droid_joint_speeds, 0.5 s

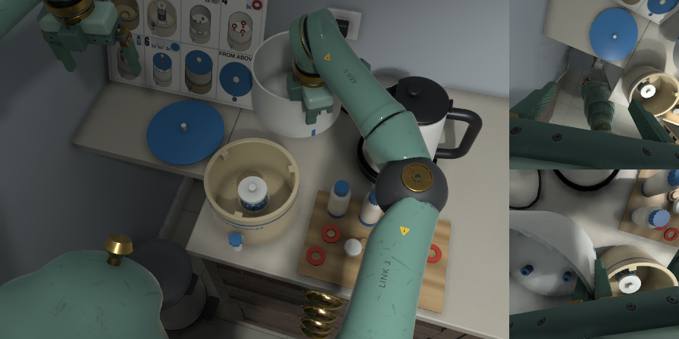R joints 103 19 -92 55 -123 115 -112, 609 -174 191, 0 0 -100, -94 -34 0, 4. L joints 123 23 -97 59 160 -134 87, 561 189 352, 0 0 -100, 0 -100 0, 110. Torso joints 361. Camera 60 -184 919, 49 12 -86, 14 -99 -6

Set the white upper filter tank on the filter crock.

[0.02, 0.08, 0.19, 0.33, -0.18, 0.25, 0.31, 1.00, -0.07, 0.01, 0.02, 0.02, -0.08, 0.05, -0.03, 0.00, 0.024]
